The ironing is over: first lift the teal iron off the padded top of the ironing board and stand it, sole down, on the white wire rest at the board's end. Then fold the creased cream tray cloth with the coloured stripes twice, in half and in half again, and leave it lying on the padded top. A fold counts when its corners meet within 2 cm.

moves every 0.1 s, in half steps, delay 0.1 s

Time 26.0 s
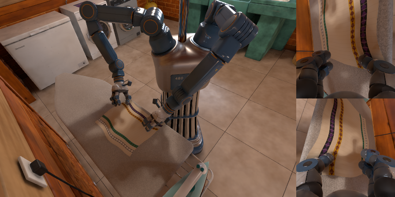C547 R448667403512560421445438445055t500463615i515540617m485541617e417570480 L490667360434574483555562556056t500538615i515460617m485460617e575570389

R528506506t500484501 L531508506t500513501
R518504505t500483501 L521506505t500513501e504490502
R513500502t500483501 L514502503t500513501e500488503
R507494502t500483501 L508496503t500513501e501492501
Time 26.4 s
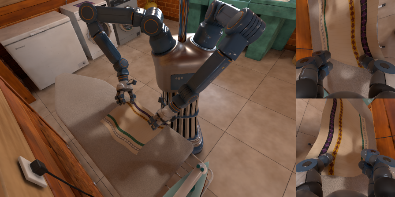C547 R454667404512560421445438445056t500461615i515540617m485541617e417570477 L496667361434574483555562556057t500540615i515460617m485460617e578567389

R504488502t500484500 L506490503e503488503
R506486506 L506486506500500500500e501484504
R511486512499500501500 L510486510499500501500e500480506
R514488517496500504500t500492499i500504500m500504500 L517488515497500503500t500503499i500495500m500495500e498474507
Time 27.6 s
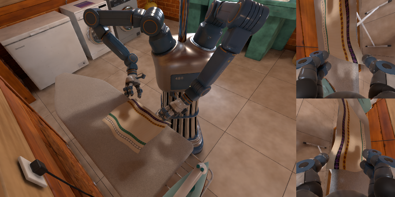C547 R464666416506552415452427452068t500453616i515544617m485544617e417579488 L509666371428565476549573548068t500546616i515456617m485456617e579560391

hold
hold
R500506503t500502500i500498500m500498500 L500506500t500498500i500502500m500502500
R500514503t500503500i500497500 L500514503t500497500i500503500m500503500
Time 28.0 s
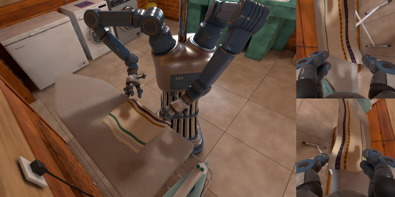C547 R464667416506552415452427452068t500454616i515544617m485544617e417580488 L510667371427564476548573548068t500546616i515456617m485456617e579560391

R499522501t500502500i500499500 L498524504499500501500t500498500i500502500m500502500
R499530501497500503500t500503500i500497500m500497500 L496530504497500503500t500497500i500503500m500503500
R496536498496500504500m500498500 L494534500496500504500
R493536496494500506500i500499500m500499500e504546510 L490534495493500507500
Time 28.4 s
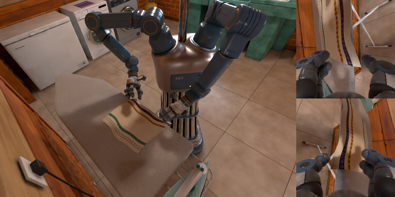C547 R464672417506551414453426452064t500456616i515542617m485542617e417585489 L509672372427563475548574548064t500544616i515458617m485458617e577565390

R489528488494500506500t500505499i500496499m500496499 L486528491493500507500t500494499i500505499m500505499
R486518485494500506500t500505500i500495500m500495500 L485520487494500506500t500495500i500505500m500505500
R486508485496500504500t500510500i500490500m500490500 L488508487t500490500i500510500m500510500
R488500490t500511500i500488500m500489500 L490500490t500488500i500512500m500512500
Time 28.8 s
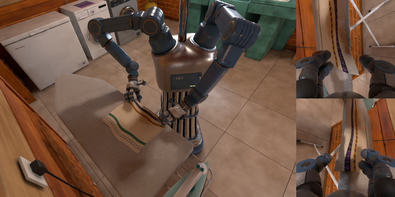C547 R461678415504548412456422456057t500460615i515539617m485539617e417593489 L507678370424558472544578544056t500540616i515461617m485461617e576574388

R493494496t500511500i500488500m500489500 L494494494t500492500i500507500m500507500
R499490501t500502500i500498500m500499500 L499490499t500495498i500504499m500504499
R501490501t500505498i500495498m500496499 L501488501t500498500i500502500m500502500
R503490503t500510496i500492497m500492497 L503490503t500499500i500501500m500501500
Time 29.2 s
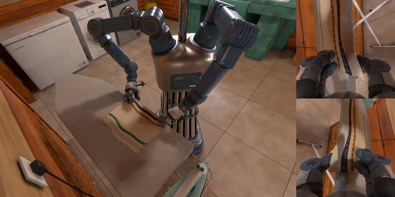C547 R460677413503547412456421457037t500470616i515529617m485530617e417592489 L505677368424558472544579544038t500530616i515470617m485470617e576574388

R503488503t500512496i500490497m500490497 L501490504t500495499i500504499m500504499
R503490503t500499501i500500501m500500501 L503490503t500493498i500505499m500505499
R501492501t500494502i500498502m500498502 L503490503t500496500i500504500m500504500
R501494501m500494502 L503494503t500497501i500508501m500508501
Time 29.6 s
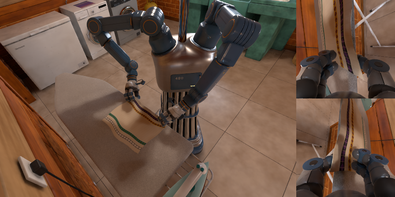C547 R460675414503547412456421456024t500476613i515522615m485524615e417590489 L506675369424558472544579544031t500526615i515473617m485473617e576572389

R503496503i500497501m500496501 Lt500498501i500508501m500508501
R503498503t500498501i500495500m500495500 L503498503t500497501i500504500m500504500
R503500503i500497500 L503498503t500496501i500505500m500505500
R503500503t500503499i500498499m500498499 L503500503t500495501i500506500m500506500
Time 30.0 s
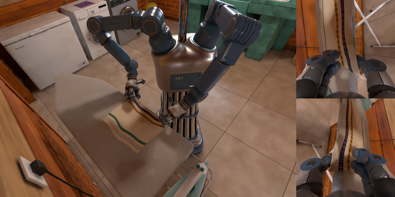C547 R461674414503547412456421457029t500470615i515522617m485521617e417590489 L506674369424558472544579544021t500523616i515479618m485479618e576571389

R503500503t500502500i500498500m500498500 L503502503t500495500
R503502503t500505500i500495500m500495500 L503502503t500494500i500506500m500506500
R503502503 L503502503t500494499i500507502m500507502
Rt500504500i500495500m500495500 L503502503t500494500i500507502m500507502
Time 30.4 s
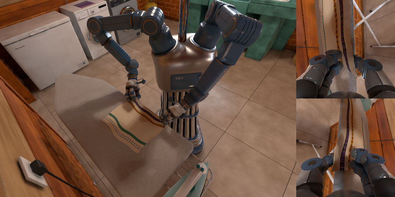C547 R461674415503547412456421457024t500472616i515519617m485519617e417590490 L507674370424558472544579544011t500518616i515484618m485484618e577571389

R503502503t500505500i500494502m500494502 L503502503t500494499i500508500m500508500
R503502503i500493503m500494503 L503502503t500494500
Rt500504500i500492501m500493501 Lt500499500i500506498m500504499
R501502501t500505500i500492499m500492499 L500504503m500502499
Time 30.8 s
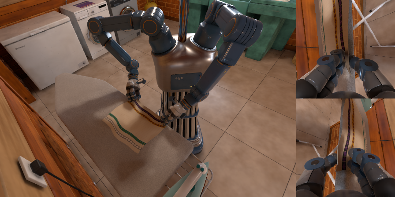C547 R462675415503547412456421457015t500477616i515514620m485514620e417591490 L508675370424558472544579543000t500512616i515491620m485488621e577571389

Rm499495498 Lm500503499
Rt500505500i500495498m499497499 L501504501501500501500i500502499
Rt500505500
Rt500505500
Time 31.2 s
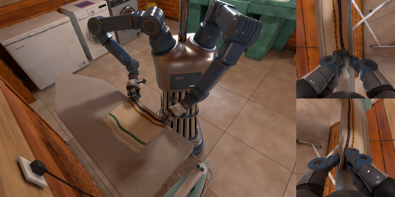C547 R462675416503546411457421457006t500481616i515508619m486512621e417591490 L508675371423558472543579543000t500512616i515493619m485487622e577571388

Rt500505500 Lt500495497m500507497
Rt500505500 Lt500491495i500504498m500511495
Rt500505500i500503502 Lt500488492i500507496m500515493
Rt500505500
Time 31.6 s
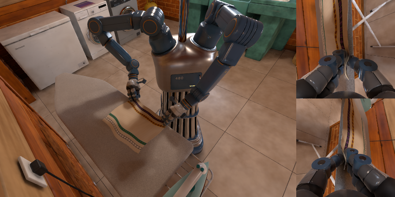C547 R462675416503546411457421457000t500486616i515506619m486512621e417591490 L508675371423557472543579543000t500510615i515494619m485488621e577571388

Rt500505500 Lt500494496i499505498m500511495
Rt500506500 L499504501t500498499i499501500m500507497
Rt500506499 Lt500499500i499500500m500505498
Rt500505497i500497499m499493497 Lt500497500i499502499m500507497
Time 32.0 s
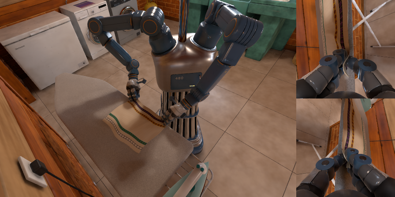C547 R462675416503546411457421457000t500491617i515508619m486512621e417591490 L508674371423557472543579543000t500508614i516494619m485489621e577571388

Rt500505496i500496498m499492496
hold
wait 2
L497504500501500499500
R499502499503500497500 L496502498503500497500
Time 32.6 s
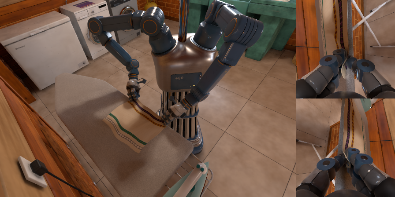C547 R462674416503546411457421457000t500492616i515508619m485512621e417591490 L508674371423557472543579543000t500507615i517493619m485489621e577571388

R499498496506500494500 L494498500504500496500
R497494494507500493500 L493494498506500494500
R496490493509500492500 L490488495509500492500
R493484490510500488500 L487484493512500489500
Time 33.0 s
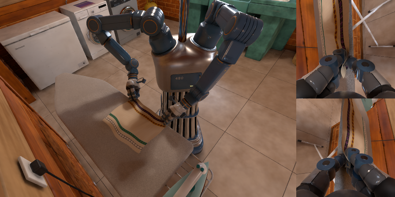C547 R462674415504549413455424454000t500492616i515508619m485509620e417588489 L508674371425561473546576546000t500508615i517494619m485491620e577569389

R488480487513500485500 L483478488515500486500t500497498
R483478483517500483500 L481474483516500485500t500495498i498503499m500505498
R485476484520500481500t500506497m501497499 L477470478517500483500t500494497
R485474484520500481500t500507496i499496498m501496498 L475470477519500482500t500490496i499503499m500504498
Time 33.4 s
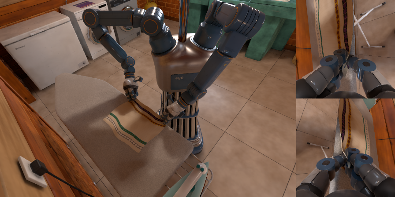C547 R460670413510558419447434446000t500491616i516507619m484507619e416576483 L506670370433571481554565554000t500512618i516496618m485495618e577563390

R486476485519500482500i499495498 L486478485517500481500t500490496i499504498m500505497
R490480490516500485500t500507495m501495497 L492478488515500483500t500490495i499505497m501506496
R492486494510500488500t500507496i499494497 L493484493512500489500i499506497m501507496
R493492496506500492500 L494492494507500493500t500491494m501508496
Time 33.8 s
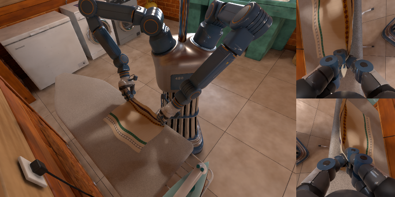C547 R457665410519567428439451438000t500493616i516507619m484508619e418563479 L502665365443582491561550561000t500508617i516494619m484493619e583565389

R496496498503500497500 L496496498i499507496
hold
hold
hold
